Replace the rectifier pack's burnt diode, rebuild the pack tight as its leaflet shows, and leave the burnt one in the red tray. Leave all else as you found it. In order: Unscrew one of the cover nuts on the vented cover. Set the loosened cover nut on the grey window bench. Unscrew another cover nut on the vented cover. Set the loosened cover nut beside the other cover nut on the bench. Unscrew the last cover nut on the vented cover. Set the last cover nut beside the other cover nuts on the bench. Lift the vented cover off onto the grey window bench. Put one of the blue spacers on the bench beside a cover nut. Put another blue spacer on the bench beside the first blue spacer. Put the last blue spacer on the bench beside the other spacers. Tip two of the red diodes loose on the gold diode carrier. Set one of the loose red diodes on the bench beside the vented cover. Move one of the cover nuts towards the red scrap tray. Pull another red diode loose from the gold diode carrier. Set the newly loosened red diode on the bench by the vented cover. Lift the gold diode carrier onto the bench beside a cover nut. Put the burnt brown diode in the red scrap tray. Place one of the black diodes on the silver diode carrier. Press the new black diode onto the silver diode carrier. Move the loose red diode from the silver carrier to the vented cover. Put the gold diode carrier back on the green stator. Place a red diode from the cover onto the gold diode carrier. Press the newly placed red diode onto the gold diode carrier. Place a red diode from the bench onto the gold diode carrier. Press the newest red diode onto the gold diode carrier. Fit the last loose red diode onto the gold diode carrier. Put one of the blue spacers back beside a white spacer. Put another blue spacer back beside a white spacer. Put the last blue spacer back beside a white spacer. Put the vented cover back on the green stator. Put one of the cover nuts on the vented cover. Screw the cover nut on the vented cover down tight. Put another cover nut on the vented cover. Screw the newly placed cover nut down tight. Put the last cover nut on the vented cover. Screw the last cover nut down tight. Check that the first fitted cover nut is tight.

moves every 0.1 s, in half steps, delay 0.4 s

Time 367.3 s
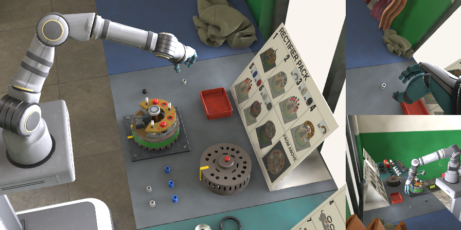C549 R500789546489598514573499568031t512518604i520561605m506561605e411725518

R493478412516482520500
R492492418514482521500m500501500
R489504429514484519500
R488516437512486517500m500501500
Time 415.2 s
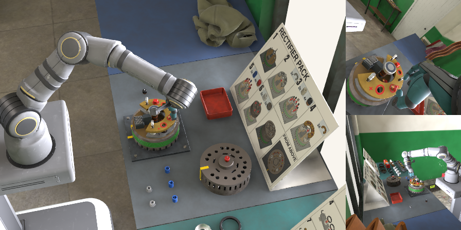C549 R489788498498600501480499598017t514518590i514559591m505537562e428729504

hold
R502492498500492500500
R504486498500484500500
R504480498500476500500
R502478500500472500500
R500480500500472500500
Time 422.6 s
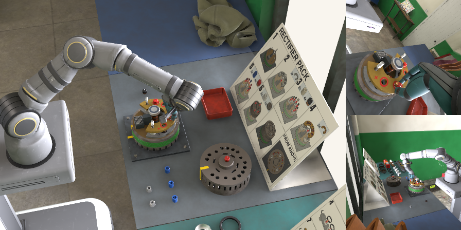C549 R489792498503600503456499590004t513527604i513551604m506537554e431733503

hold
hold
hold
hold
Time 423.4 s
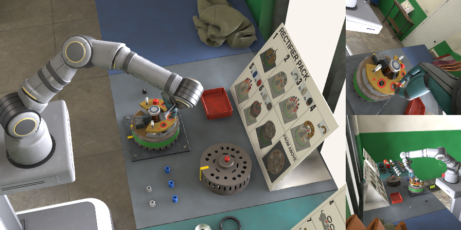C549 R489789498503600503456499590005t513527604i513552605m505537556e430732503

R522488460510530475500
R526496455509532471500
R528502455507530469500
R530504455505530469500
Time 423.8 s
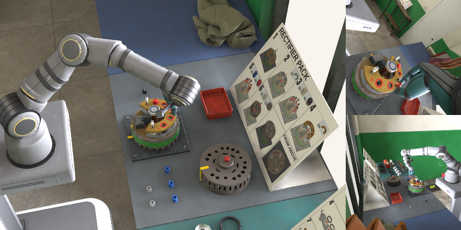C549 R491783496508600504463500593005t513527604i513552605m505537556e429729502

R532504455503530470500
R532504455503530468500
R530504455501528468500
R528506457499528466500
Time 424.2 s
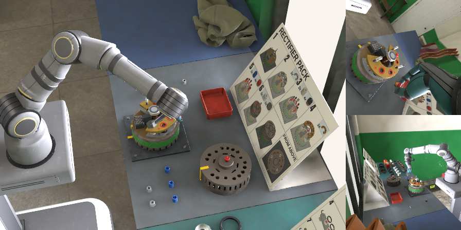C549 R496783488527596506482499598005t513527604i513552605m505537556e425725500

R526506459499528466500
R524508463497528466500t501505499i501495499
R523510466495528466500e489494511
R521512468493526467500t500506498i501494498m500500499e494502523
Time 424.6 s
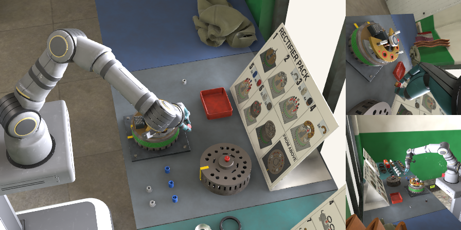C549 R503783480547588500500499600005t513527604i513552605m505537556e423723499

R519514470493526469500t500507498i501493498m500500498e504518536
R519518470491526469500t500505498i500494498e523558570
R519520472489526467500i500496499e536600595
R522518476486526465500i501495499e536626599
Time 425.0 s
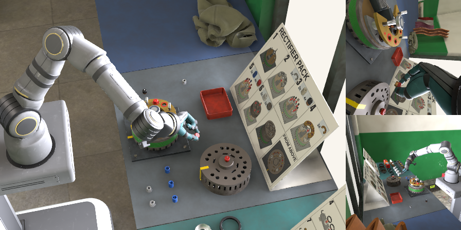C549 R508785472564576489518499598004t513528604i513552605m505537556e421721500

R522520476484524463500t501506498i501494498e529634584
R520526476484522465500t501507498i501493498m500500499e519630564
R514536482489516475500e512608543
R507544489494510484500e509584525
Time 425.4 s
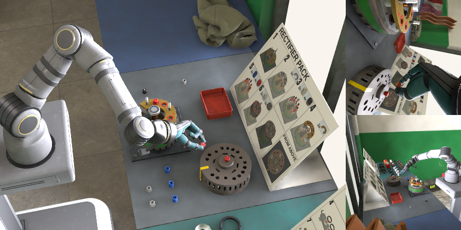C549 R512788466576559471536500593004t513528604i513551605m505537554e426736515

R503546494e507560513
R502544496498502498500t501504499i501496499
R502534500t500502500i500498500m500500501e502534504
R500524500m500500502
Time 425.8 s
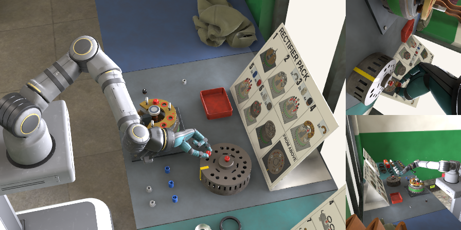C549 R515792462580544459546500589003t513528604i513551605m505537553e429753523

R500514500i500497499m500500503
Rt501504499i501496499
hold
hold
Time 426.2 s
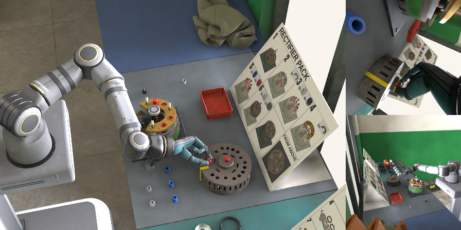C549 R516800462580542457547500588004t513528604i513552605m505537554e430763525

R500502500
R500504500
R500504500
R500504500
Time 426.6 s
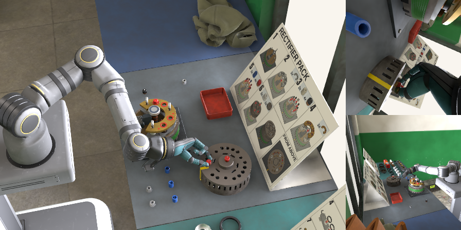C549 R516801462580542457547500588004t513528604i513552605m505537556e430763525

hold
hold
R502502498
hold
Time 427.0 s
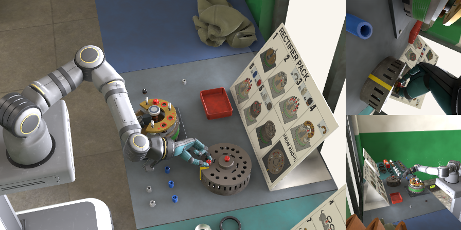C549 R516801462580542457547500588004t513528604i514552605m505537556e430764525

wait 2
Rt500502500i500498500
Rt501500500i500499500
Rt500499500i500501500
Rt500498500i500502500
Rt500498500i500503500
Rt500497500i500503500
Rt500495500i500504500m500500502
Rm500499503
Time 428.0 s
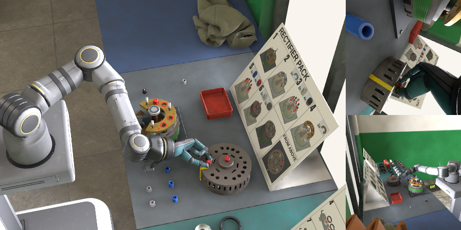C549 R516802462580542457547500588006t513527604i513553606m505537556e430764525

Ri499502500m500499504
Rm500499503
Rm500500502
Rm500500502
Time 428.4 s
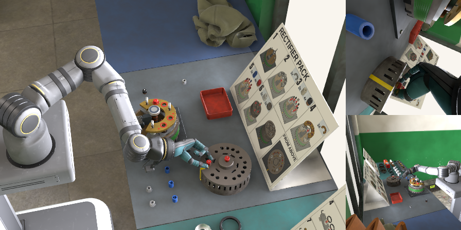C549 R516802462580542457547500588011t512523604i513556606m505537557e430764525

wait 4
R500500500
hold
hold
hold
R500496498
R498490498
R494480501502500504500
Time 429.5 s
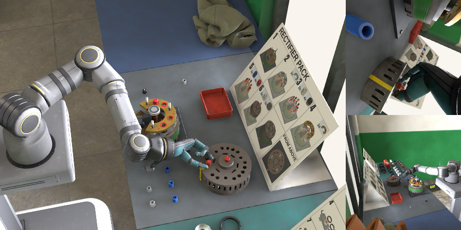C549 R516802462580542457547500588013t512521604i513558606m505536562e430764525

R492472503505500508500e494460499
R490464505507500513500e491436493
R491460507510500517500e489426489
R494470505508500515500
hold
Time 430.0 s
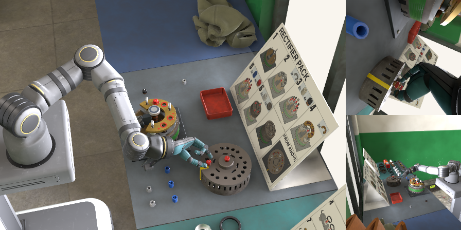C549 R515799462579544458547500588013t512521604i513558606m505536562e429761525

hold
hold
hold
hold
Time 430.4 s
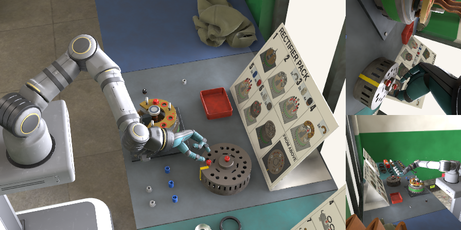C549 R513794463575552460547500588013t512521604i513558606m505536562e428752524

R494486503505498506500t500498500i500501500
R491470507507494513500i500502500
R485452516512490521500t500496500i500503500
R482442522513488529500t500498500i500502500
R475446529515486533500t500495500i500505500
R471458531515484533500t500498500i500502500
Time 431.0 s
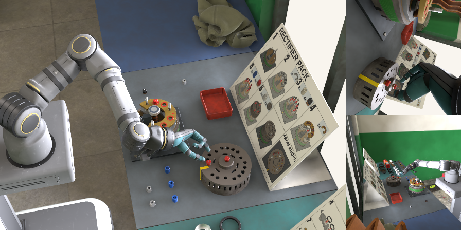C549 R513793463575554460547500588014t512521604i513558606m505536562e428751523

R468472537513482533500t501493500i500506499
R464478544513480533500t501498500i500501499
R461482550512480535500t500494500i500506500
R459484554509480533500t500498500i500502500
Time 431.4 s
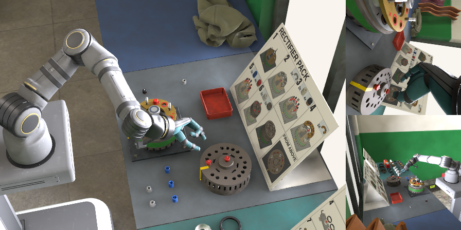C549 R509784468567568470540500591019t512518604i513561606m505536562e426744521

R458488559509478533500t500493500i500507500e488492505
R456492563509478533500t500498500i500502500e482482504
R454496565507478533500t500493500i500506500e474466499
R455498567505476534500t500498500i500501500e465452491
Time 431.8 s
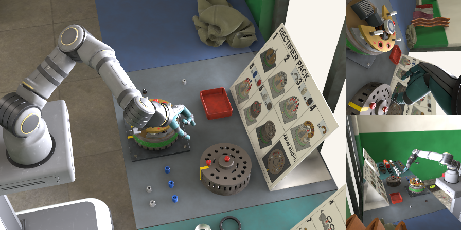C549 R502780476554583484529500596025t513513604i513565605m505536562e424739520

R455504567503476532500t500493500i500506500e466454485
R460512562503476530500t500491500i500509500
R471528547502482524500i500509500
R483540530502488516500
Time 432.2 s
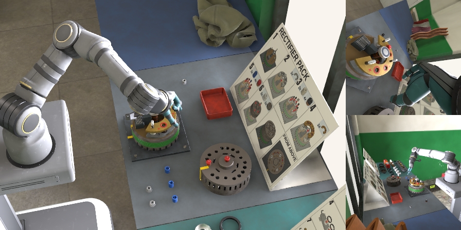C549 R492779490535594495515500599035t513507604i513572605m505536562e419733520

R491544513
R496540502
R498530498
R500522498
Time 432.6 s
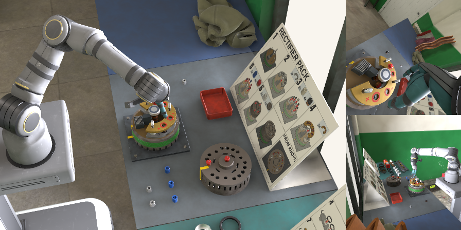C549 R485782500519598500502500600047t512499605i513580605m505536562e416729519

R502512498
hold
hold
hold
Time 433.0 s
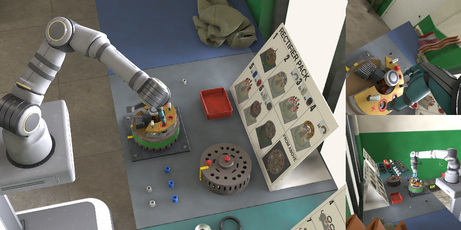C549 R484789501516599501500499600049t513497604i513582605m505536562e417731520

hold
hold
R500498500
hold
R502498500
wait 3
R500500498i500499500
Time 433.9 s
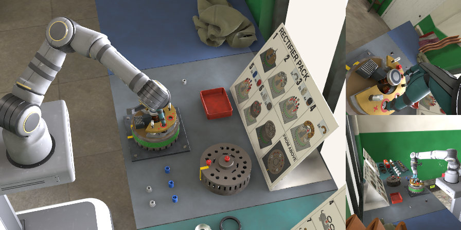C549 R484790501516599501500499600049t513497604i513582605m505536562e417732520

R500502498t500505501i500495501
R500504498t500501500i500499500
R500508498t500505501i500495501
R500510498t500509501i500491501m500500498
R500510500t500499500i500501500m500501500
R500508500m500500501
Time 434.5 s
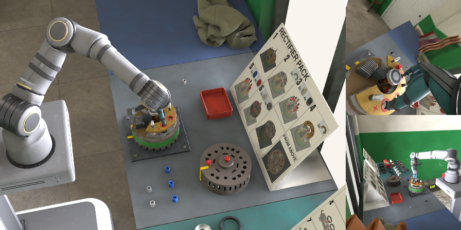C549 R484791501516599501500499600046t513499605i513579606m505536562e417732520

R500508500t500494499i500507499
R502510498t500496499
R502508498t500498499
R502506498
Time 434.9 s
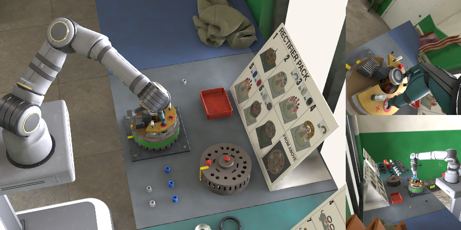C549 R484792501516599501500499600041t512503605i513576606m505537561e418732520

R502506498t500503500i500497500m500500499
R502506498t500509501i500492501m500500498
R500506500t500511501i500490501m500500497
R500504500t500507501i500494501m500500497
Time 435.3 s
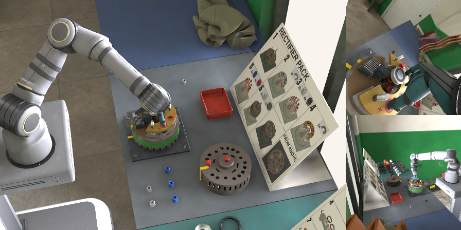C549 R484794501516599501500499600047t513498604i513580606m505536563e418733521

Rm500500497
Rt501505500i501497500m500500497
Rt501504500i501498500
Rt501503500
Rt500504501m500500501
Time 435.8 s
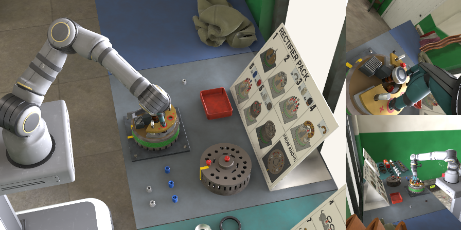C549 R484795501516599501500499600045t512500605i512578606m505536559e418733521

Rt501509501i500492501
R500502500t501515501i500487501m500501499
Rt501517500i500484500m500500497
Rt501518500i501484500
Rm500500498
Rm500501498
Rt501516500i501486500
Rm500501498
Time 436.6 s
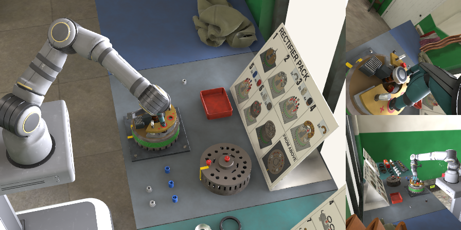C549 R484795501516599501500499600044t513501605i512577606m505537556e418733521

Rt501515500
Rt501513501i500489501
R502500500t501511501i500490501
R502498500t501510501i500492501
R502494500t501513501i501489501
R500492498t501517500i501485500
R500490498i501484500
R500488500t500517500
R500490500
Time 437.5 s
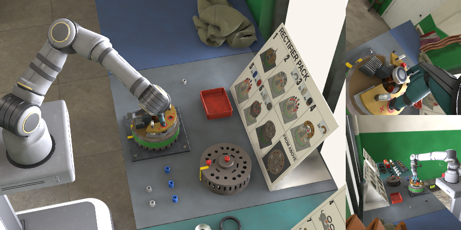C549 R484795501516599501500499600045t513500605i512577606m505538553e418733521

R500490500
R502492500t500517500
hold
hold
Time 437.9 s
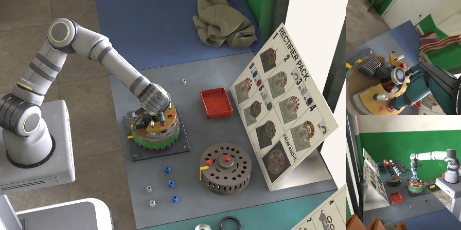C549 R484793501516599501500499600044t513501605i512577606m505538553e418732520

hold
hold
hold
hold
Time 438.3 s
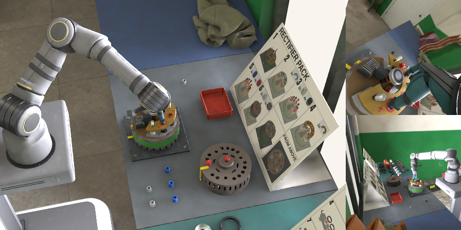C549 R484792501516599501500499600044t514501605i513577606m505538553e417732520

hold
hold
hold
hold
hold
hold
hold
hold
hold
hold
hold
hold
hold
hold
hold
hold
hold
Rt498517500i501484500
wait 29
R502496500500500504500
R502492500499500510500
R504492500500500516500
R504492500500500522500
R504494500501500526500e526504477
R506496499501500528500e527498471
R506496499501500528500
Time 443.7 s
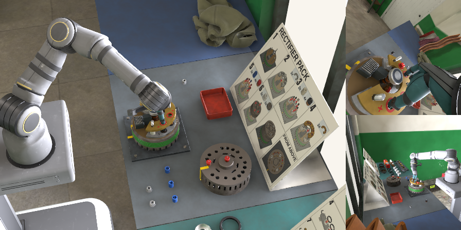C549 R484792501514599501500499600044t514501605i513577606m505538553e418732520

R506498499501500526500
R504498500500500522500
R502500500500500518500e518506478
hold
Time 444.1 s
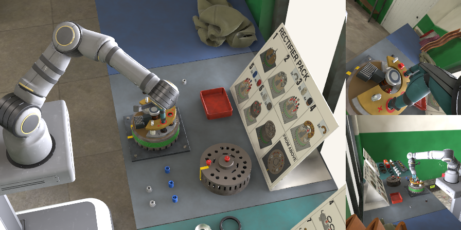C549 R484791501496600501501499600044t513501605i513577606m505538553e424733515

hold
hold
hold
hold
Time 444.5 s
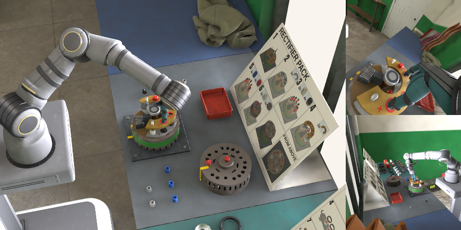C549 R484791501483599501501500600044t513501605i513576606m505538553e427734512

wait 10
Rt501517500
hold
hold
hold
hold
hold
hold
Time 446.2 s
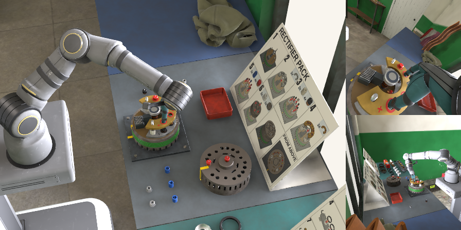C549 R484791501482598501501500600044t513501605i513576606m505538553e427734511

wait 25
Rt502517500
hold
hold
R500498498
hold
hold
hold
hold
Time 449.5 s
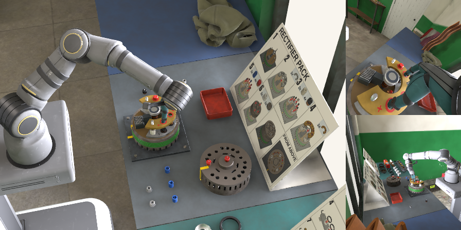C549 R484791501482598501501500600044t514501605i513576606m505538553e427734511

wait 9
R502496500
R502494500502500498500
R500492500502500496500
R498490500501500494500
R498486500
R500482498500498496500
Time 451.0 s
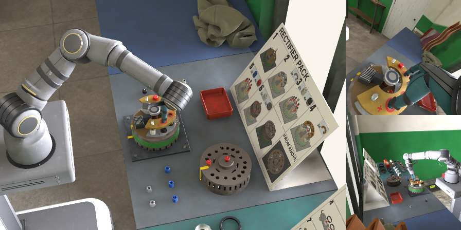C549 R484791501482598501501500600044t514501605i513577606m505538553e427734511

R502482498
R500482498
R500482500
R500480500e493486493
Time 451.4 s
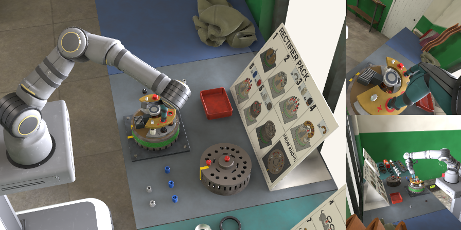C549 R484789501485599501501499600044t514501605i513577606m505538553e426733512

R500482500
R500482498t500516500e493482487
R500484498
R500482500
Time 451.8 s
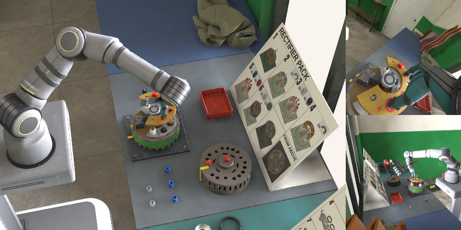C549 R484786501486599501500499600044t514501605i513577606m505538553e425732511

R500484500
R500486500
hold
hold
